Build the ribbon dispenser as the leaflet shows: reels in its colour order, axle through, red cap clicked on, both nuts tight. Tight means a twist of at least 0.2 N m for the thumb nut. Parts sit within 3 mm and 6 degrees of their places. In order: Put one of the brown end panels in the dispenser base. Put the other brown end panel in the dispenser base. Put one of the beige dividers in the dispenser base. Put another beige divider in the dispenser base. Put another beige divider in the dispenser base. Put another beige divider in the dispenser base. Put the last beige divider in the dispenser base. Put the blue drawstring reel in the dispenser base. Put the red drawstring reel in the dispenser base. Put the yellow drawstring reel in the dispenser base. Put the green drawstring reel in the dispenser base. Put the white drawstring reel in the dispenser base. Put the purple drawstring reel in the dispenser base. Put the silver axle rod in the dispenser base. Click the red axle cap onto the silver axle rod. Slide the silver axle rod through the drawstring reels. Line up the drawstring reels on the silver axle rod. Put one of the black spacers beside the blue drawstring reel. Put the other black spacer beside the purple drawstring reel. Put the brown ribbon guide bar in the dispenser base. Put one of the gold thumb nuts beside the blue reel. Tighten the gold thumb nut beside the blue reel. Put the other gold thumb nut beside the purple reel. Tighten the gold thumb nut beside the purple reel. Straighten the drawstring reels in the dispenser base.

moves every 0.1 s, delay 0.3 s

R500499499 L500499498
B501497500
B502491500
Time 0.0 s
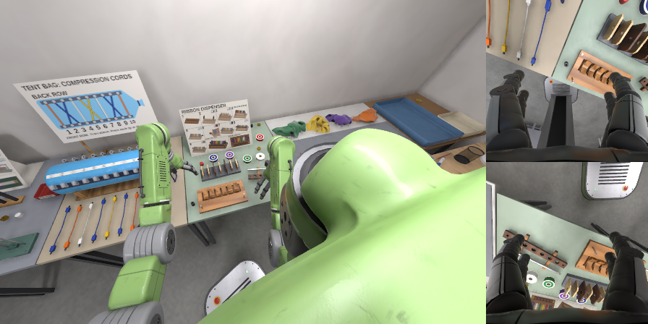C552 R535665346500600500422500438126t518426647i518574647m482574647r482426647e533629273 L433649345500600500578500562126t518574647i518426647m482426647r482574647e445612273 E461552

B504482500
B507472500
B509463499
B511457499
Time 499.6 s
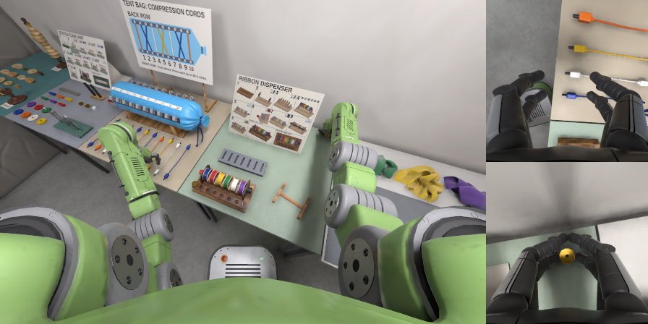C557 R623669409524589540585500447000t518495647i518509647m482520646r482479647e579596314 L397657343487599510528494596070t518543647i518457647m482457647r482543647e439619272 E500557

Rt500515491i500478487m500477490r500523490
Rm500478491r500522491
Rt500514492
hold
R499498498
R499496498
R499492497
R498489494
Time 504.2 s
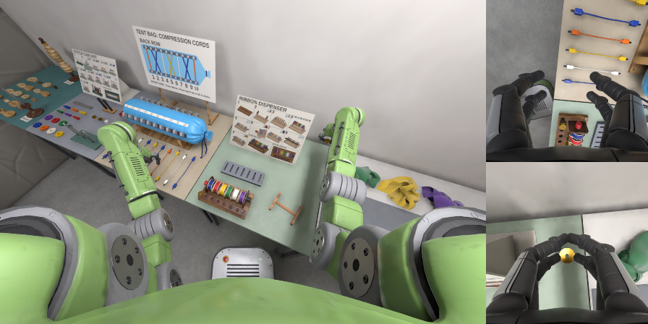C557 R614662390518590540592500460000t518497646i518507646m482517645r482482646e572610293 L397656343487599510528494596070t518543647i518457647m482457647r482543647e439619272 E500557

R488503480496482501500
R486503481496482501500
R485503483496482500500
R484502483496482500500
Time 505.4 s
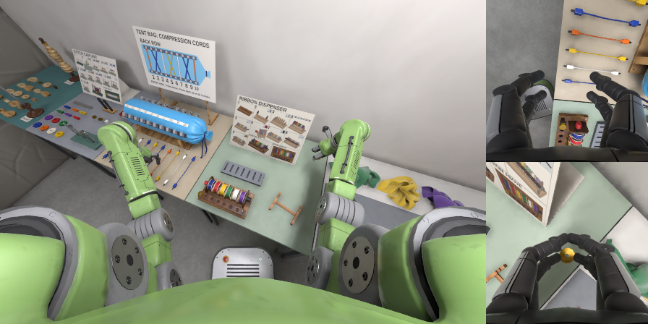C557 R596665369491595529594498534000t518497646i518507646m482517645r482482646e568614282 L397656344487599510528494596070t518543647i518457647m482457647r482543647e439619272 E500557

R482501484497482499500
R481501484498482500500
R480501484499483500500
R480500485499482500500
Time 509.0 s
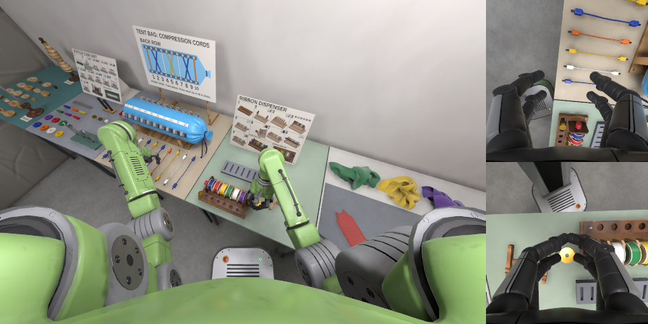C557 R516671306490595471406501533000t518497646i518507646m482517645r482482645e549617252 L397656344487599510528494596070t518543647i518457647m482457647r482543647e439619273 E500557

R479509497493486501500
R484511499493489502500e487495519
R490511500494494502500
R495510500495497501500
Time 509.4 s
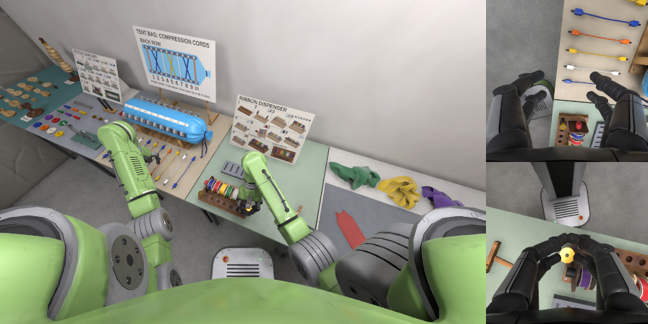C557 R506674302498592462400501509000t518497646i518507646m482517645r482483645e544616260 L397656344487599510528494596070t518543647i518457647m482457647r482543647e439619273 E500557

R498507500497499500500e495498509
hold
hold
hold
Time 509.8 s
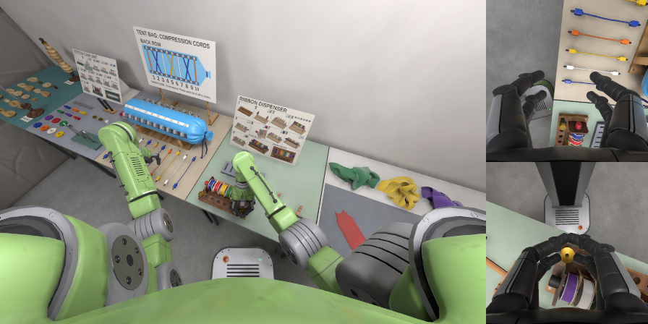C557 R502679302500589454400500500000t518497646i518507646m482517645r482483645e541616264 L398657344487599510529494596070t518543647i518457647m482457647r482543647e440619272 E500557

hold
hold
hold
R502500500
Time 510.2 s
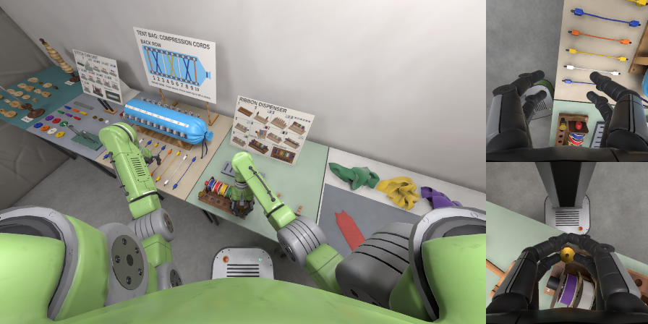C557 R502681302500588453400500500000t518497646i518507646m482517645r482483645e540616265 L397657344487599510528494596070t518543647i518457647m482457647r482543647e439619272 E500557

hold
R502500499
R501500499
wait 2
R501501499499500500500
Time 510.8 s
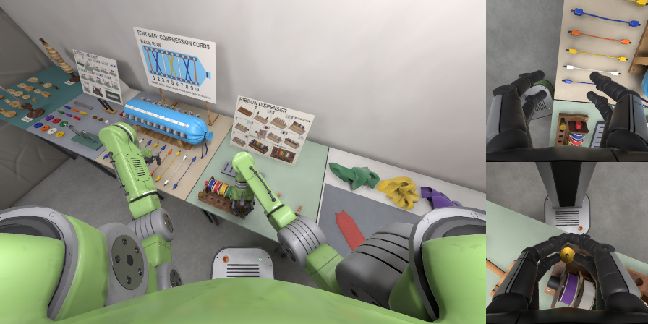C557 R502681302500588453400500500000t518497646i518507646m482517645r482483645e540616265 L397657344487599510528494596070t518543647i518457647m482457647r482543647e439619272 E500557

R501502499
R501502500
R500502500
hold
hold
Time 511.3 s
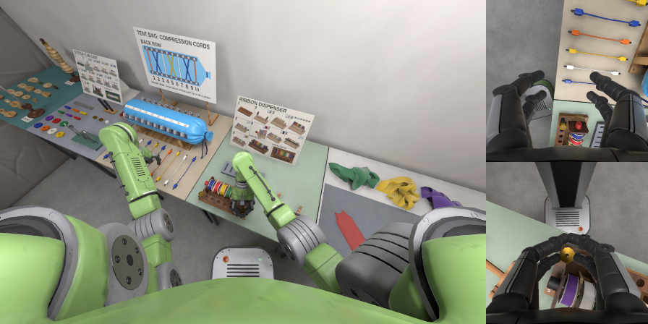C557 R502682303500588452400500500000t518497646i518507646m482517645r482483645e540617266 L398658344487599510528494596070t518543647i518457647m482457647r482543647e439619272 E500557

hold
R501501499
R501503498
R501504499
R501504499
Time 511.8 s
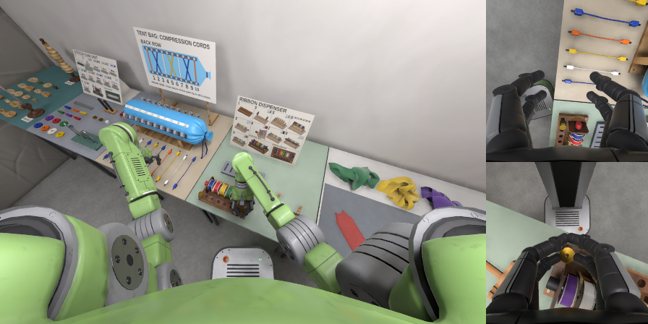C557 R502682303500588452400500500000t518497646i518507646m482517645r482483645e540617266 L398657344487599510528494596070t518543647i518457647m482457647r482543647e439619272 E500557

R501503499
R501503499
R501503499
R501502499
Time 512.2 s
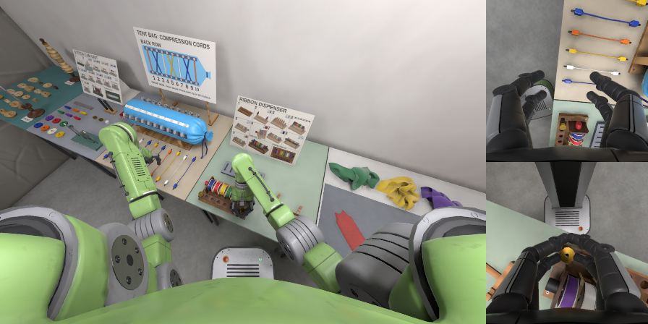C557 R502684303500588452400500500000t518497646i518507646m482517645r482483645e540618266 L398657344487599510528494596070t518543647i518457647m482457647r482543647e439619272 E500557

R501501499
R501501498
hold
hold
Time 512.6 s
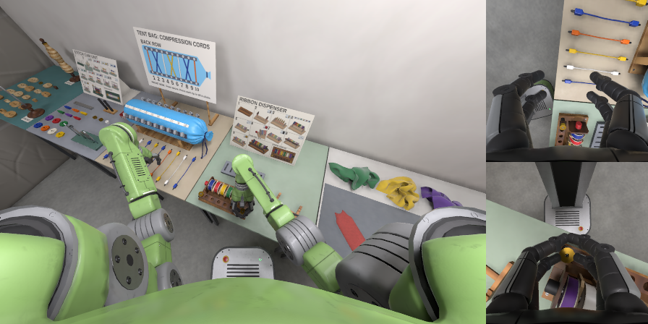C557 R502686303500588452400500500000t518497646i518507646m482517645r482483645e540619266 L397658344487599510528494596070t518543647i518457647m482457647r482543647e439619272 E500557

R501501498499504500500
R501501498499509500500
R501501498500514500500
R500501498500516501500
R500501498500517501500
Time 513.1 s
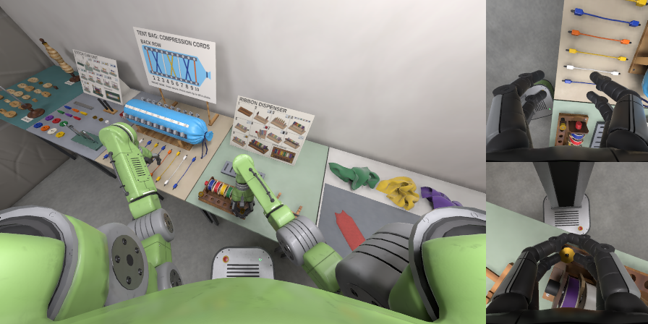C557 R502686303497588452400500506000t518497646i518507646m482517645r482483645e541619266 L398658344487599510528494596070t518543647i518457647m482457647r482543647e439619272 E500557

R500501499500517500500
R500501498500517500500
R500501498500517500500
R500502498499515500500
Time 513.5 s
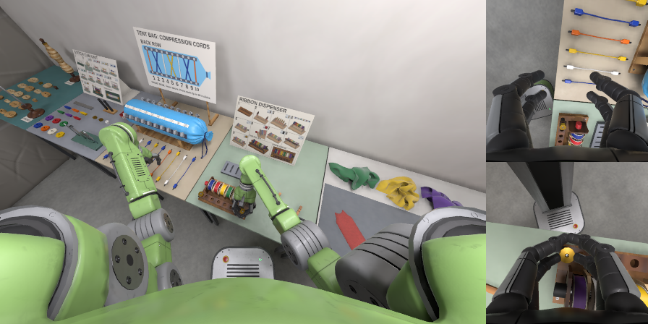C557 R501686303485588454405500530000t518497646i518507646m482517645r482483645e543619263 L397657344487599510528494596070t518543647i518457647m482457647r482543647e439619272 E500557

R500502498499512500500
R500501498
R500501498500502500500
hold
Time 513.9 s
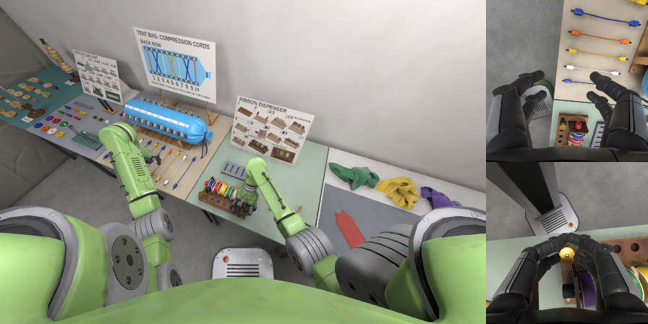C557 R501686303477588458412500548000t518497646i518507646m482517645r482483645e545619260 L397657344487599510528494596070t518543647i518457647m482457647r482543647e439619272 E500557

hold
Rt500510494i500483490m500483493r500517493
Rt500495499i500499497m500496498r500505498
Rt500480501i500519501m500510501r500490501
Rt500474501i500526501m500516501r500485501
Rt500476501i500524502m500517501r500483501
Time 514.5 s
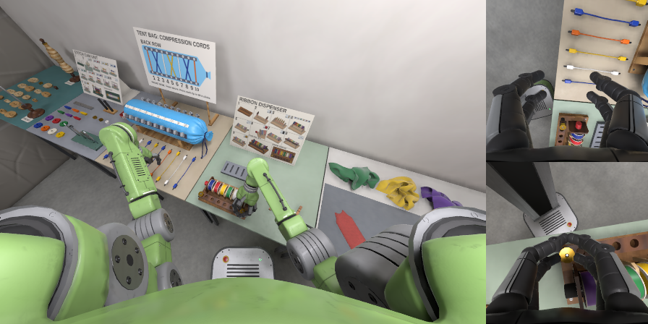C557 R501686303476588459414500551000t518495645i518507645m482517645r482482645e546619259 L397657344487599510528494596070t518543647i518457647m482457647r482543647e439619272 E500557

Rm500510501r500490501
Rt500495500
Rr500500501
Rm500499500r500501500
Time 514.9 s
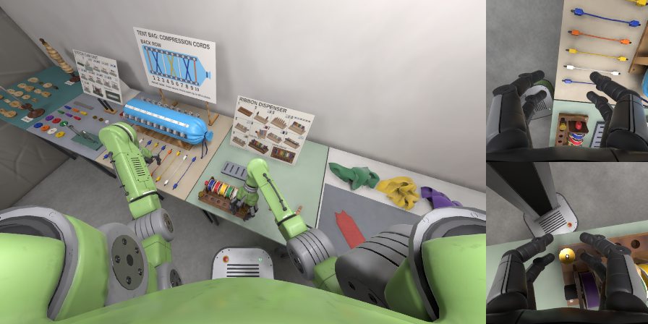C557 R501686303476588459414500551047t518468646i518531646m482533646r482467646e546620259 L398657344487599510528494596070t518543647i518457647m482457647r482543647e439619272 E500557

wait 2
R501499498503497499500
R500499497507494498500
R500499497510491497500
R501499496511490497500r500501500
